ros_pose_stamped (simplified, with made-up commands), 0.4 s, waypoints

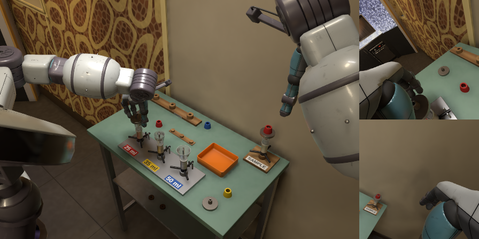R 679 -143 544, 0 0 -100, 100 0 0, 119, tips 21 -13 152, 30 130 154, 6 130 155. L 618 464 153, 1 -1 -100, -2 -100 1, 64, tips 21 -16 153, 34 -100 155, 9 -100 154. Base. Camera 120 -386 934, 50 59 -63, 75 -66 -2
right_pose: {position: {x: 0.6792, y: -0.1433, z: 0.5441}, orientation: {x: -0.707, y: -0.707, z: 0.001, w: 0.001}}
right_gripper: {position: 0.1190}
right_thumb: {thumb_x: 0.0213, thumb_y: -0.0135, thumb_z: 0.1519}
right_index: {index_x: 0.0300, index_y: 0.1296, index_z: 0.1536}
right_middle: {middle_x: 0.0057, middle_y: 0.1303, middle_z: 0.1545}
left_pose: {position: {x: 0.6177, y: 0.4642, z: 0.1526}, orientation: {x: 1.000, y: -0.008, z: 0.006, w: 0.004}}
left_gripper: {position: 0.0640}
left_thumb: {thumb_x: 0.0212, thumb_y: -0.0156, thumb_z: 0.1531}
left_index: {index_x: 0.0340, index_y: -0.1001, index_z: 0.1549}
left_middle: {middle_x: 0.0093, middle_y: -0.0999, middle_z: 0.1544}
base: {forward: 0.0000, left: 0.0000, turn_left: 0.000}

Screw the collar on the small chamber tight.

right_pose: {position: {x: 0.6783, y: -0.1430, z: 0.5445}, orientation: {x: -0.707, y: -0.707, z: 0.000, w: 0.001}}
right_thumb: {thumb_x: 0.0213, thumb_y: -0.0134, thumb_z: 0.1520}
left_pose: {position: {x: 0.6163, y: 0.4646, z: 0.1532}, orientation: {x: 1.000, y: -0.008, z: 0.001, w: 0.000}}
left_gripper: {position: 0.0639}
left_thumb: {thumb_x: 0.0212, thumb_y: -0.0157, thumb_z: 0.1531}
